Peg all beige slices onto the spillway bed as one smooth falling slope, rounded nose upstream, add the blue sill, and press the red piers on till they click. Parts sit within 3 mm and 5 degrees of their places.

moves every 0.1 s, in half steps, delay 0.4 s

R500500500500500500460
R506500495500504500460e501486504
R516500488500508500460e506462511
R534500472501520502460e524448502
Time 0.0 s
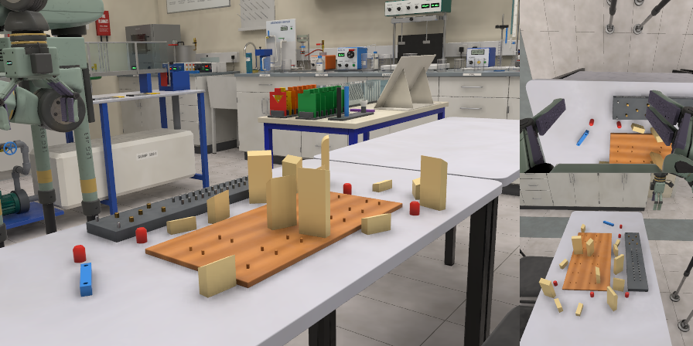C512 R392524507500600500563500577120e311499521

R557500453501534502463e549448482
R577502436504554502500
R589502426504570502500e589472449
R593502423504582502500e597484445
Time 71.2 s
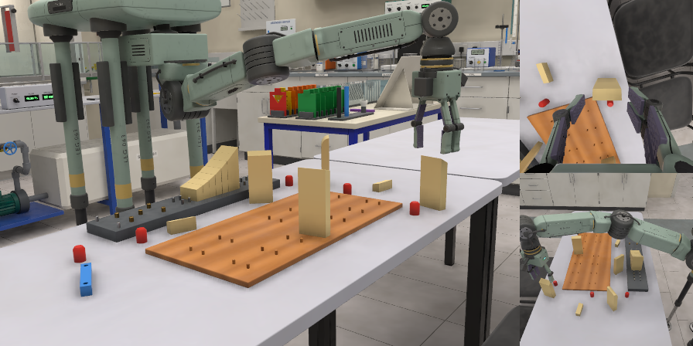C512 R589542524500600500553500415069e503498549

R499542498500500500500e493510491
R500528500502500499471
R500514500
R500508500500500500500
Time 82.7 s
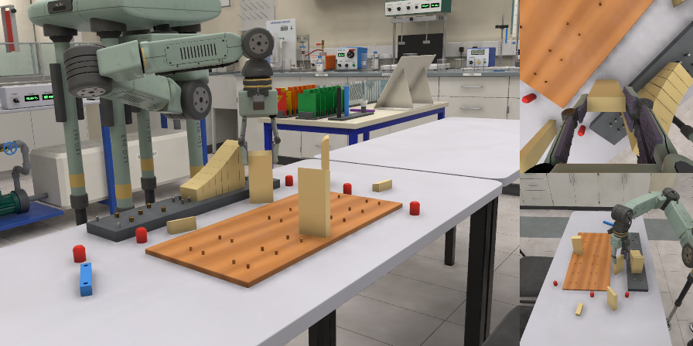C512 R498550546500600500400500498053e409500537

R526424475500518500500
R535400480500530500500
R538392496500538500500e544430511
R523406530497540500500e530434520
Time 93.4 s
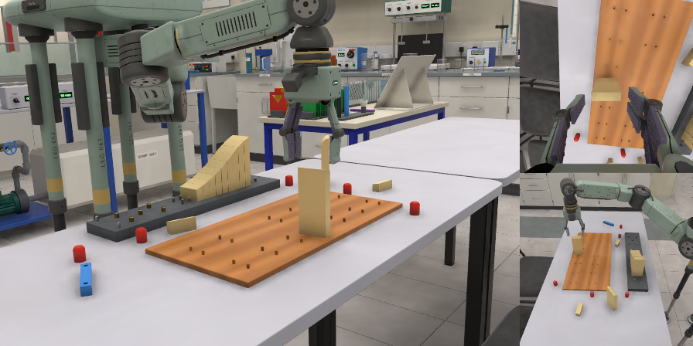C512 R522537479500600501416499554069e443495518

R502512499497500500500
R502528499
R500536497
R502532499
R500524500500500500471
R500514500
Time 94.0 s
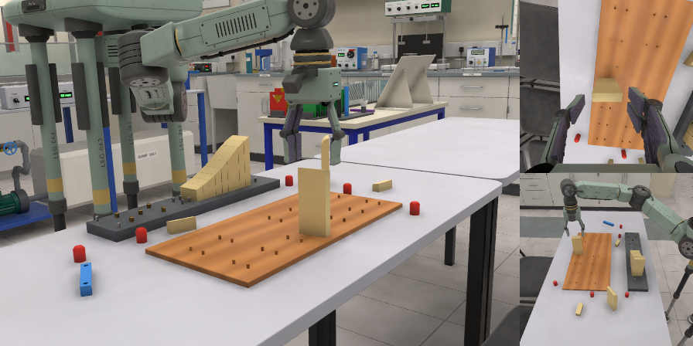C512 R522537479500600500416500554069e442495517

hold
R500502500
hold
hold
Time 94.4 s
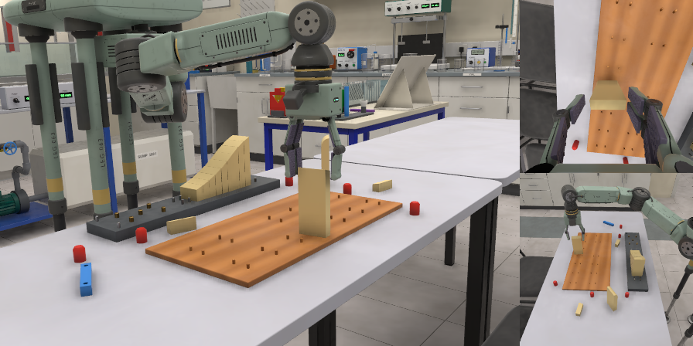C512 R522544479500600499416500554068e441498517

R502488499
R503470498500496500500
R514442495500484500500
R523422497500468500500
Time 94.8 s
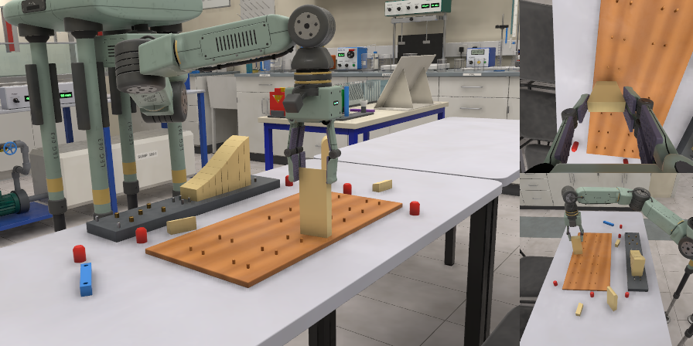C512 R522545479500600499416500554053e441498516

R524412522500450500500
R517410555499436498500
R502426587499426498500
R489444604500418500500e467482503
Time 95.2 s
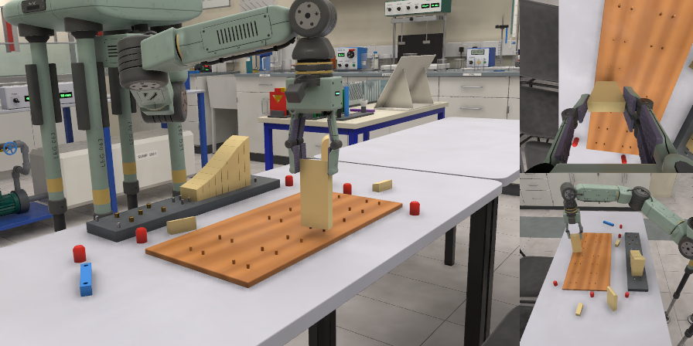C512 R523541478500600499415500552053e444496517

R483462612501412502500
R480474609501414502500
R475484608502412503500
R474490604504412502500
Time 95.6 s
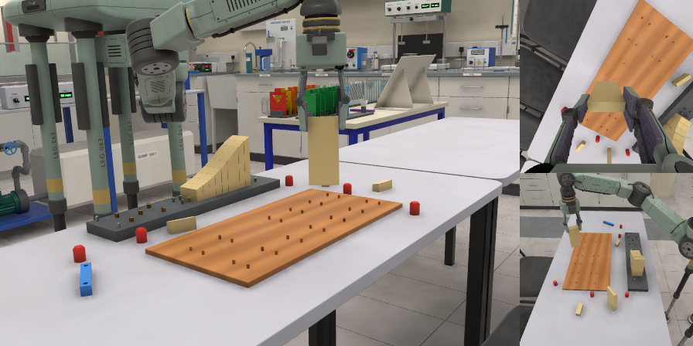C512 R527523485501600499401501516053e446488520

R471496600503412500500e472500499
R469500600503412500500e473496501
R466502600501412502500
R464508601501412502500e483506498
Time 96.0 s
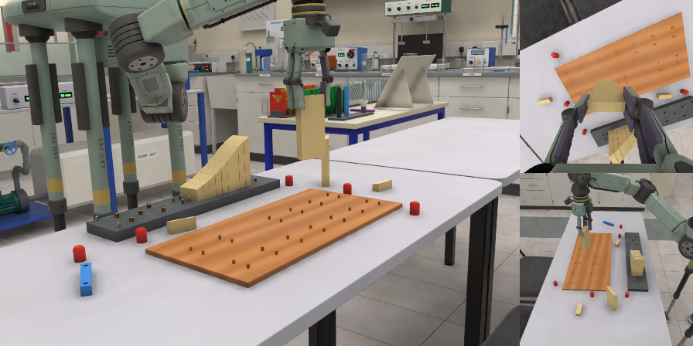C512 R523515511501600498415500447053e439487520

R461514601501412502500e483500501
R457518604502412503500e491512495
R448526606502412503500e484510495
R442536605503412500500e484514495
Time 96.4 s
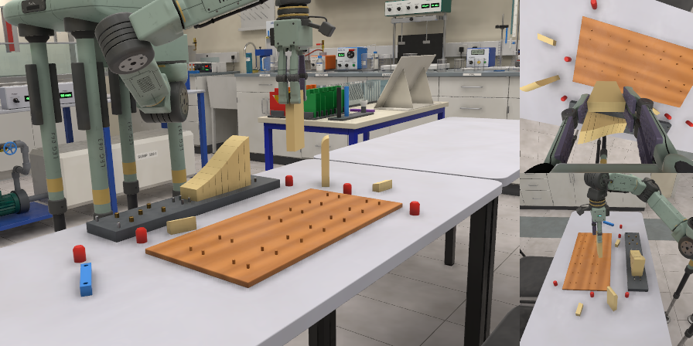C512 R517515532501600499464499407053e434487520

R435546599503418500500e481518495
R432554585501430502500e476516496
R435558560502448503500e472524494
R444554538504462502500
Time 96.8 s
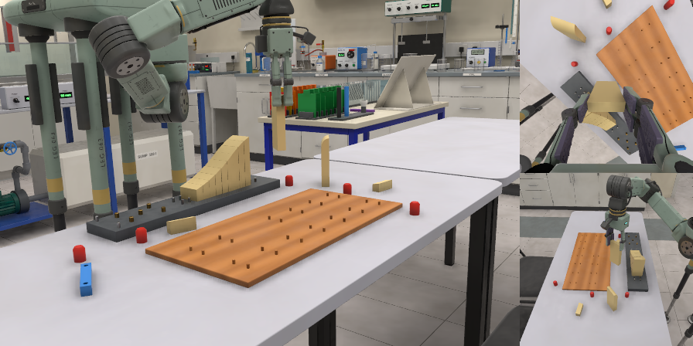C512 R508519554500600499527499404053e431488520

R464542513503482500500
R483532498501494502500e474510500
R494516495e478492504
R498504497
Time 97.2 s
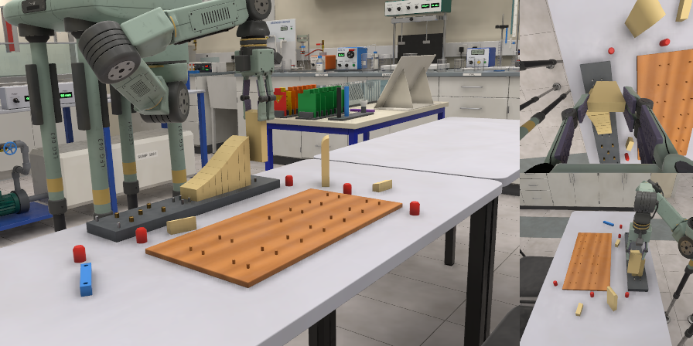C512 R495530572501600499571499429053e425492519

hold
hold
hold
hold
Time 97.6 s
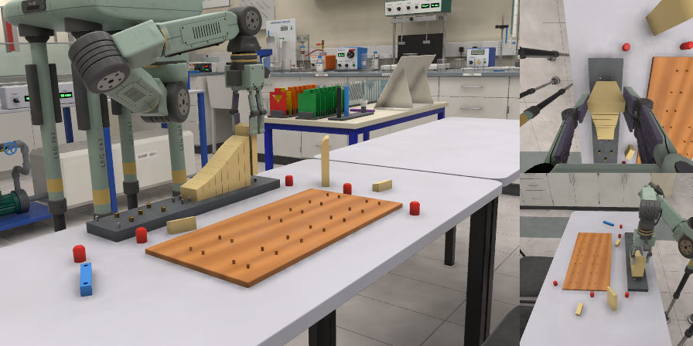C512 R490537573500600500576500436053e421495518

R498502497
R494504495500500497500
R495508496
R499510498
R500510500
R498508501
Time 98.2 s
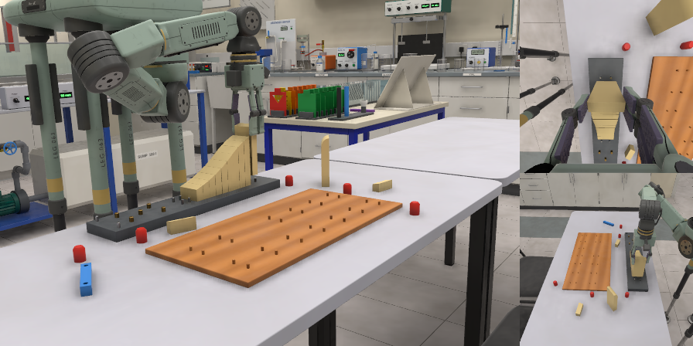C512 R490537572500600500576500435053e420495518

R497506500
R498508501
R500510500
R500512500
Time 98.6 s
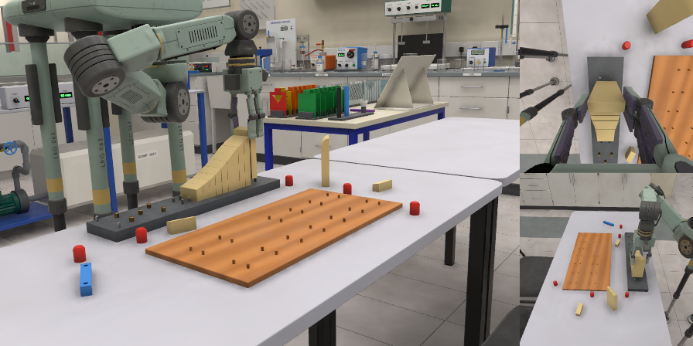C512 R489539572501600500576499436053e419497518

R500510500
R500508500
R500506500
hold
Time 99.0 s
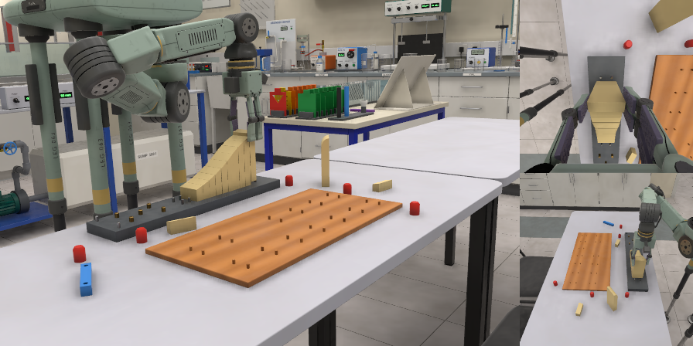C512 R489540572501600500576500435053e418498518

hold
R500502500500500500514
R500500500
R500498500
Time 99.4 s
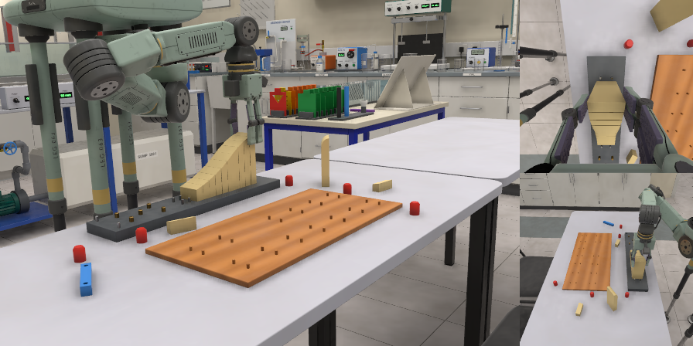C512 R489542572501600500576500435053e418499518

hold
hold
hold
hold
hold
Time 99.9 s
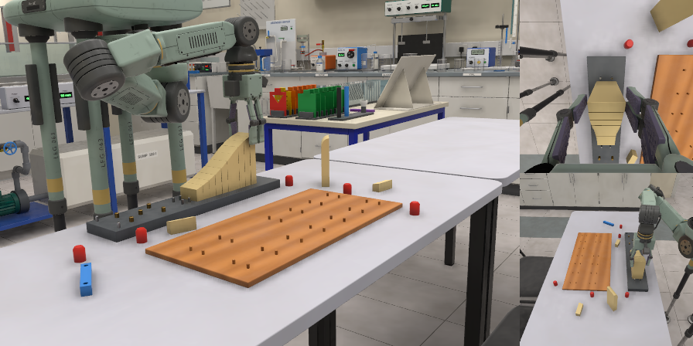C512 R489542572501600500576500436067e418499518

R500488500
R500474500500500500504
R500454500
R498444494500504500500
R488444471500514500500e465472517
R477456444500528500500e425468530
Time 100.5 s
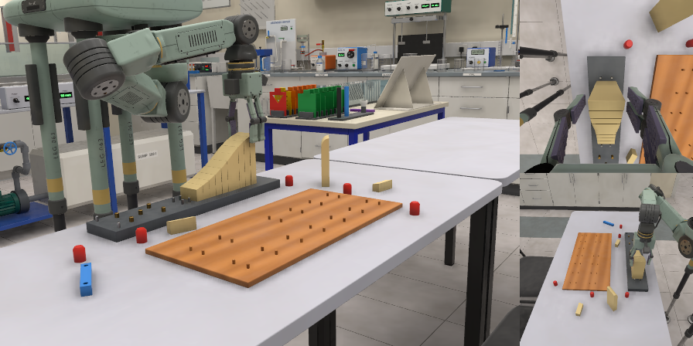C512 R489540572501600500576500435068e418499518

R468470416500544500500e404480536
R461482397501556502500e401500536
R455494386501568502503
R454504384498576501503
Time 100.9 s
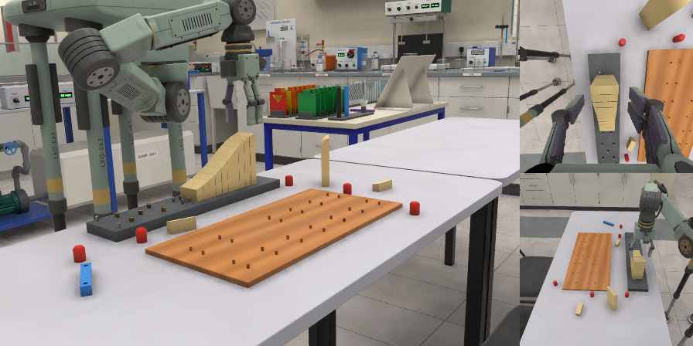C512 R487530568501600500572499430072e416494520

R454514384498580501497
R456522385498584501500
R457532389498584501500
R460540392498584501500
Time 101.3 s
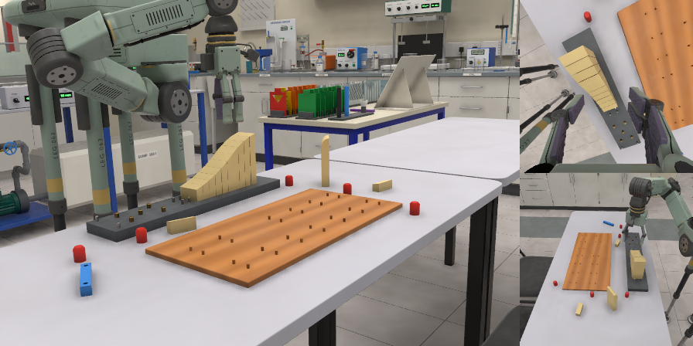C512 R478526547501600501536501407073e396493528

R459552395498582501500
R463566403498578501500
R467582414498572501500
R473596430497566500500
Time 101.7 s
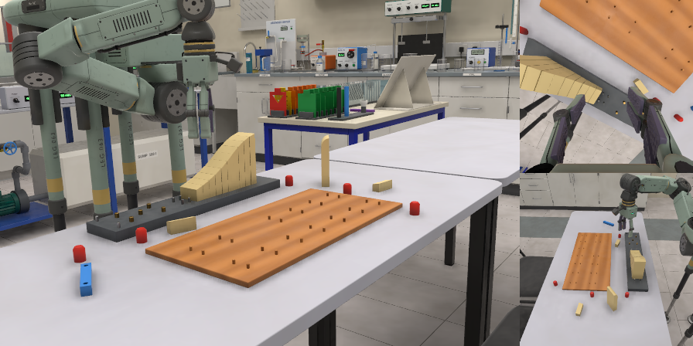C512 R469532523500600501476501403069e383494536

R485596454497552500500
R490586475497538500500
R498562491498520501500
R500542497
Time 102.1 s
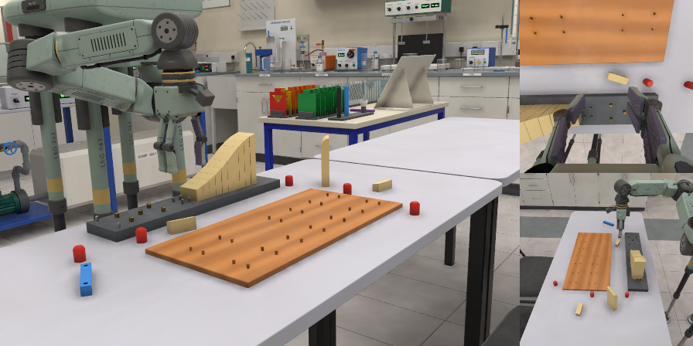C512 R461546504500600502429501430069e379496538

R503520500
R501508502
hold
hold
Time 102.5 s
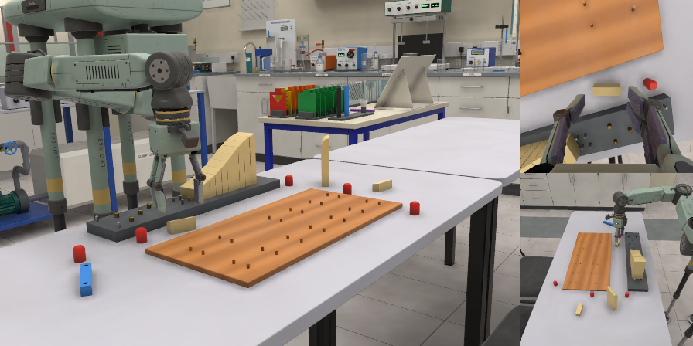C512 R459562499500600501415501448069e377502537

hold
R500504500
R500512500497500500500
R500528500
R500538500
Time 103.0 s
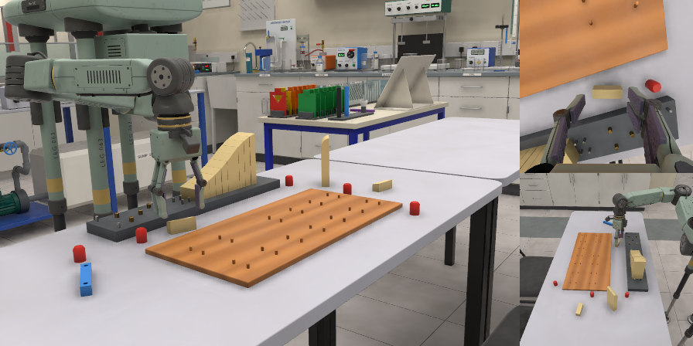C512 R459564499500600501415500448069e377503537

R500534500
R501524502500500500471
R500514500
R500508500
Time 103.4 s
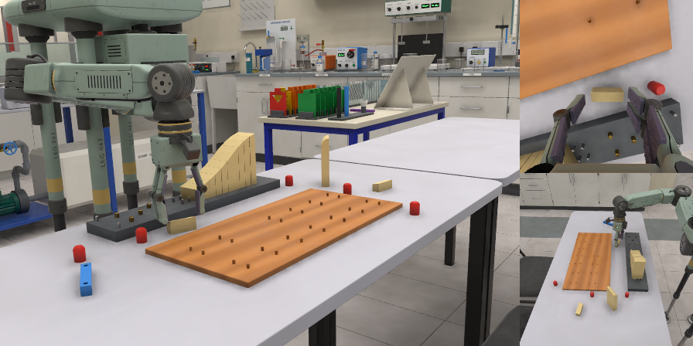C512 R459568499500600499415500448069e377504537

hold
hold
hold
hold
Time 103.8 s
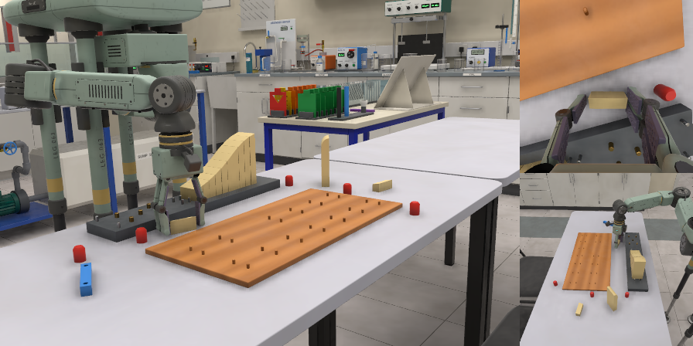C512 R459572499500600499415500448061e377507536

hold
R500488500
R500474500500496500500
R498454504500480500500
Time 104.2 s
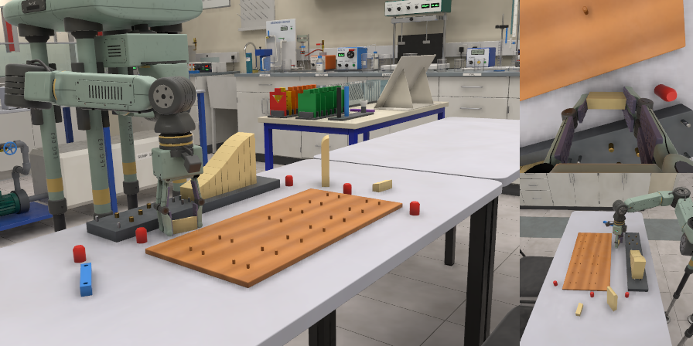C512 R459573499500600499415500448053e377507536

R499444511500458500500
R496442524500436500500
R491452535500422500500
R489464541501418502500
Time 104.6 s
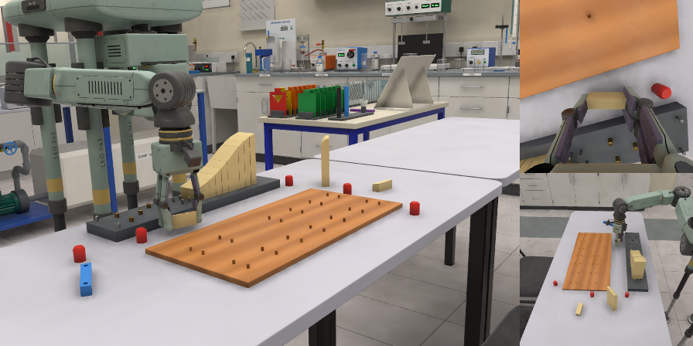C512 R459569499500600499416500446053e377506537

R490472546503414500500
R491482545503416500500
R491486547501414502500
R491490550501414502500
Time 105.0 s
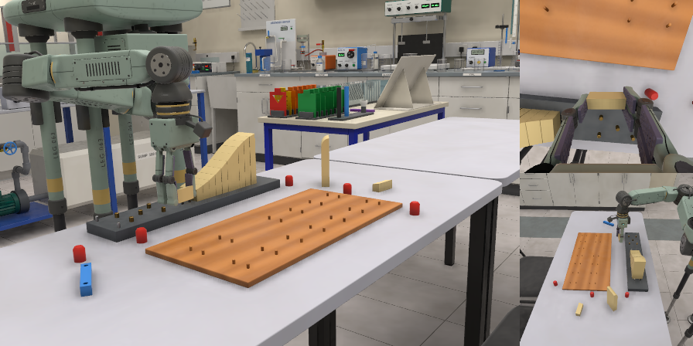C512 R458559503501600499444499417053e375503539

R490494553500414500500e482500519
R490500556500416500500e482496522
R491504557501420502500
R496514551501436502500
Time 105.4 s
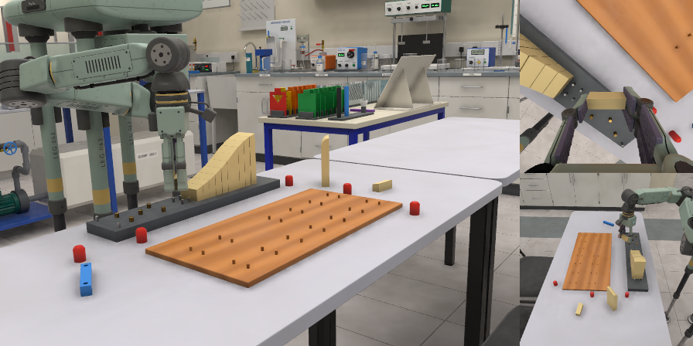C512 R456554514500600499511499401053e371505542

R500522543501450502500
R505524529502472499500
R506524518
R505516506
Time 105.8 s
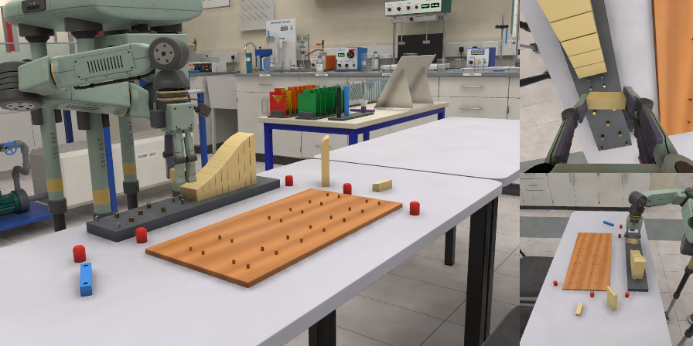C512 R455554526500600499564500423053e368507546

hold
R500500500
hold
hold
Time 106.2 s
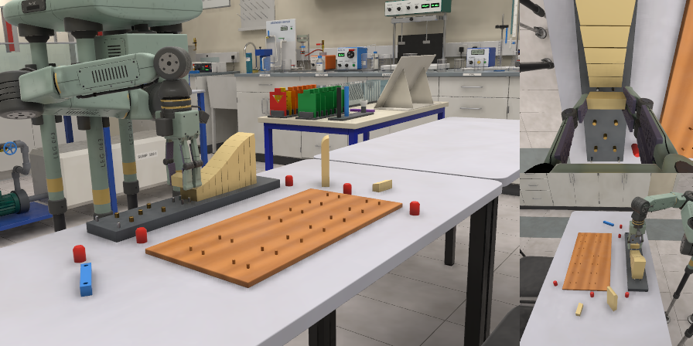C512 R455559532500600500577500436053e367512546

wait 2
R501502502501500502500
R501506504
R500510503
R500510500
R500510500
R498512501
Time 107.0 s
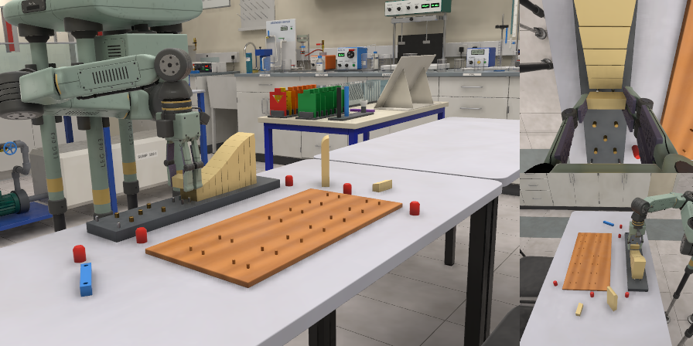C512 R456559532501600500576500435053e367512545

R498512501
R500512500
R500512500
R500512500
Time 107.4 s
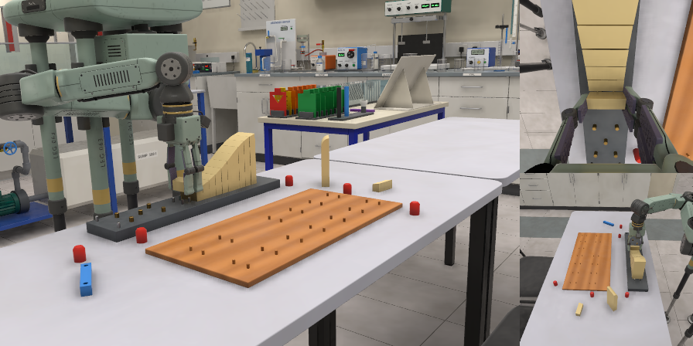C512 R456561532500600501576500435053e367513545

R500510500
R500512500
R500512500
R500510500
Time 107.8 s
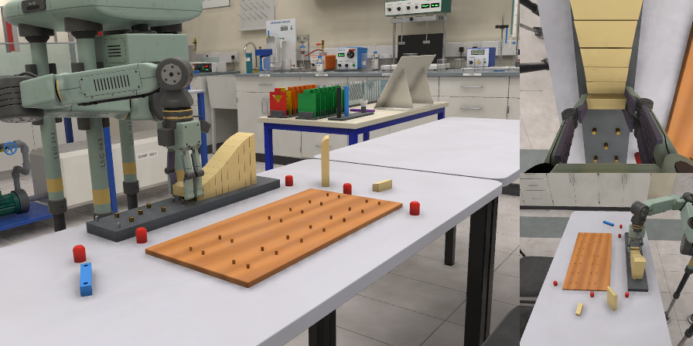C512 R455564532500600501576501435053e367514545

hold
hold
R500502500502500499515
R500500500502500499513
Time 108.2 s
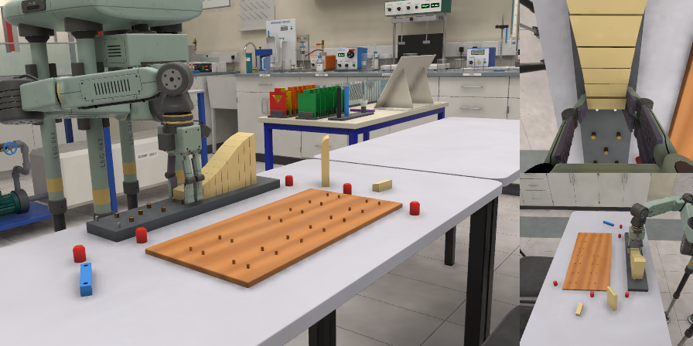C512 R455567532500600501576500435053e367515545

R500500500500500500500
hold
hold
hold
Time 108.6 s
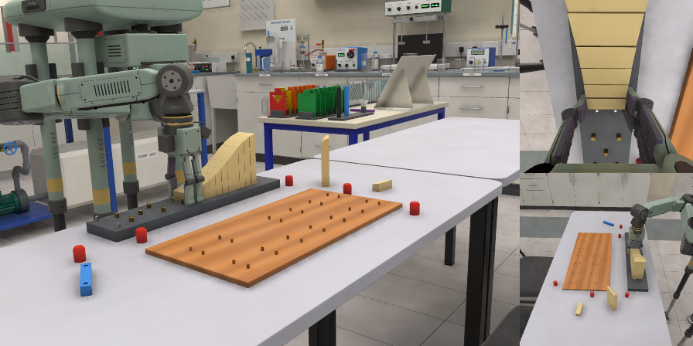C512 R455567532500600501576500435054e366516545

hold
hold
hold
R500488500
